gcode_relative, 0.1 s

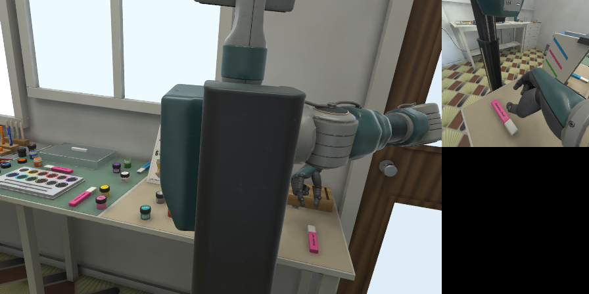R 336 -280 122, -58 -6 -81, -31 94 15, 21, tips 15 22 124, 15 72 126, 7 43 74, -10 40 66, -22 39 59. Base. Camera -445 46 542, 95 -5 -32, -2 -100 8

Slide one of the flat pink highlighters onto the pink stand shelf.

G91 G1 X6.1 Y-8.9 Z-10.7 A-1.6 B0.8 C-6.8 S21.3
